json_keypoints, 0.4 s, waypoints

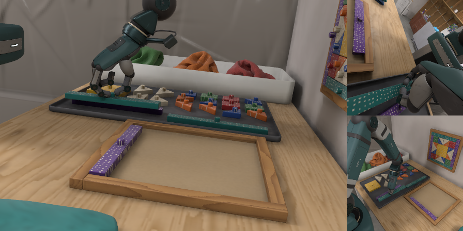R 381 109 834, -2 19 -98, -83 -55 -9, 2, tips 18 32 107, 19 56 109, 7 44 67. Base. Camera 586 -661 1033, -7 96 -28, 99 10 9
{"arm": {"points": [383.0, 86.5, 951.4, 390.5, 114.9, 834.6, 371.8, 102.6, 832.5], "thumb": [18.0, 32.5, 106.7], "index": [18.9, 55.8, 108.7], "middle": [6.7, 44.0, 67.3]}, "base": [0.0, 0.0, 0.000]}

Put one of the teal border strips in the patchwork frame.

{"arm": {"points": [390.9, 84.0, 974.0, 397.2, 112.3, 857.1, 380.6, 101.1, 855.2], "thumb": [17.7, 33.3, 105.3], "index": [19.8, 52.0, 105.9], "middle": [6.7, 44.0, 67.2]}, "base": [-0.1, 0.0, 0.000]}
